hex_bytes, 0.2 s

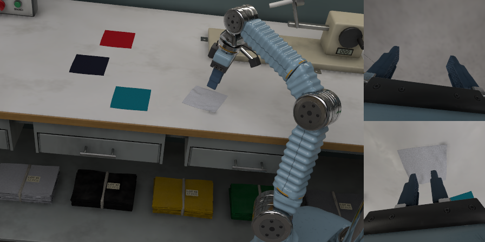R 189 845 1248, -17 98 7, -38 0 -93, 27. L 393 812 394, 0 100 0, 69 0 -72, 94. Camera 1768, 7 63 78, 99 -11 0

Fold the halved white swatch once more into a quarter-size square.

7B682095D7FD96C83EB737FE7FA800800800800000
